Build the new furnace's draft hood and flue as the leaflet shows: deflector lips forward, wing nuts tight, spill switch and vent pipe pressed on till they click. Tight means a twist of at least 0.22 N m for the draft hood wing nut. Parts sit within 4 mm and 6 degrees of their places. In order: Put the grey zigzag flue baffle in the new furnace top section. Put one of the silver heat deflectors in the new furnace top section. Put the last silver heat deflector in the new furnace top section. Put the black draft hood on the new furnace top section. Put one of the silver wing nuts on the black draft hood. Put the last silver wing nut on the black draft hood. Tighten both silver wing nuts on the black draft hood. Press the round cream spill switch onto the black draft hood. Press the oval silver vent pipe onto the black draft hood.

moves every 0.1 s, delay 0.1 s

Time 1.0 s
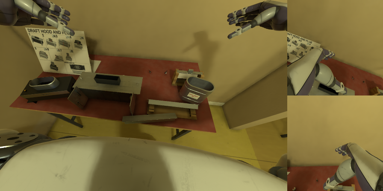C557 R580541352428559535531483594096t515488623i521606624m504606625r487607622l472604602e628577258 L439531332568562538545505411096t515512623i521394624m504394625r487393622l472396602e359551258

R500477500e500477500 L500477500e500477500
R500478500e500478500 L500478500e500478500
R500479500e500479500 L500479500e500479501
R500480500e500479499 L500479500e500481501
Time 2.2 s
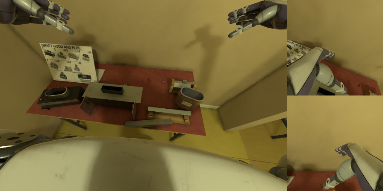C557 R580541351428559535531483594096t515488623i521606624m504606625r487607622l472604602e628578258 L439532332568562538545505411096t515512623i521394624m504394625r487393622l472396602e359552258

R500477500e500477500 L500477500e500477500
R500478500e500477500 L500477500e500478501
R500478500e500478500 L500477500e500477500
R500478500e500478500 L500477500e500477500
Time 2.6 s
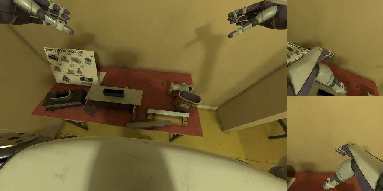C557 R580541352428559535531483594096t515488623i521606624m504606625r487607622l472604602e628578258 L439532332568562538545505411096t515512623i521394624m504394625r487393622l472396602e359553258

R500477500e500477500 L500477500e500477499
R500477500e500477500 L500478500e500479501
R500479500e500478499 L500479500e500480502
R500482500e500480498 L500482500e501486505
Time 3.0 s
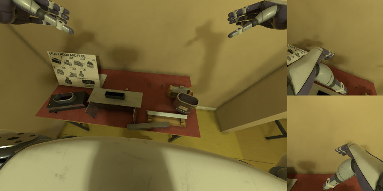C557 R580541352428559535531483594096t515488623i521606624m504606625r487607622l472604602e628578258 L439531332568562538545505411096t515512623i521394624m504394625r487393622l472396602e359552258

R500486500e500483497 L500486500e502492506
R500492500e500490498 L500492500e502496503
Le500497500
hold
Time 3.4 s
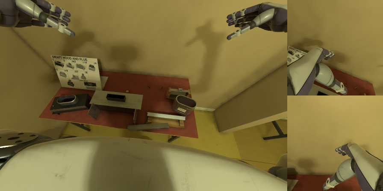C557 R580543351428560535531483594096t515488623i521606624m504606625r487607622l472604602e628579257 L439533332568562538545505411096t515512623i521394624m504394625r487393622l472396602e360556260

hold
hold
R500499500
B500506500
